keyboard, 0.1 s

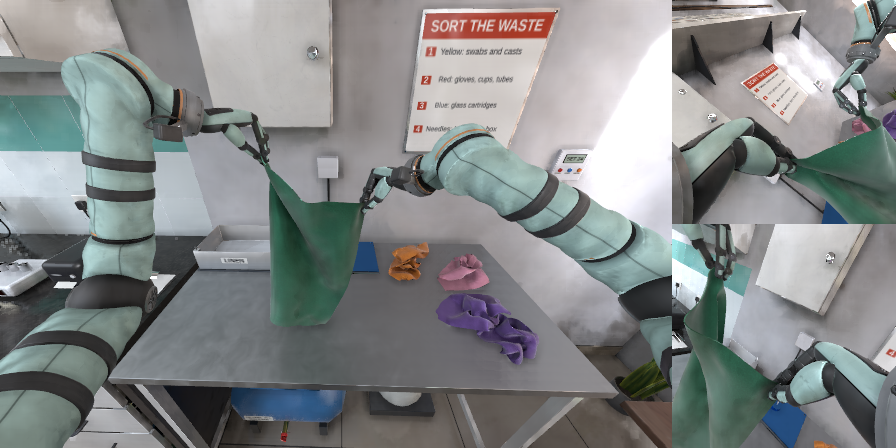R 57 193 414, -47 87 16, -23 -30 92, 0, tips 13 30 106, 16 42 105, 4 41 106. L -139 102 432, 35 88 32, -65 48 -59, 0, tips 10 -36 105, 17 -39 104, 3 -43 106. Base. Head 2 27. Camera 598, 0 50 87, 100 0 0

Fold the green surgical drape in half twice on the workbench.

R> d5 r8 w1 i2 q1 l3 L> a4 f4 q2
